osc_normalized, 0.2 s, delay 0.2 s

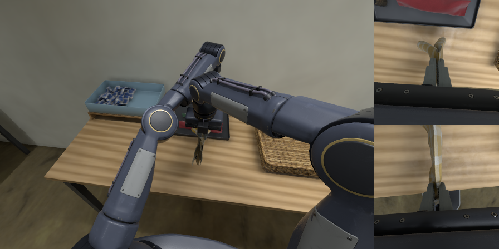R 454 11 271, 14 -1 -99, -1 -100 0, 8. L 631 6 269, -1 0 -100, -1 -100 0, 2. Base. Head 8 45. Camera 54 9 725, 70 10 -71, 14 -99 0

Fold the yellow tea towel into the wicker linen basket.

[0.001, -0.002, 0.000, 0.000, 0.000, 0.000, 0.91, 0.001, -0.002, 0.000, 0.000, 0.000, 0.000, 0.95, 0.032, -0.394, 0.000, 0.000, 0.000]
